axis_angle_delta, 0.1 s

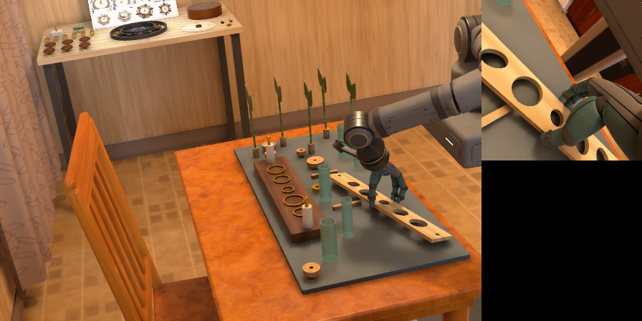R 341 137 40, 16 7 -98, -92 -35 -18, 52, tips 12 7 105, 18 71 105, 3 72 105. Base. Camera 752 1483 845, -6 -90 -43, -99 12 -11

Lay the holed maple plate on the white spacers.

position: -0.1 -0.1 0.8; gripper: 3.7; thumb: 0.2 3.5 -0.8; index: -0.1 -2.5 -0.5; middle: 0.0 -1.3 -0.2
base: 0.0 0.0 0.0
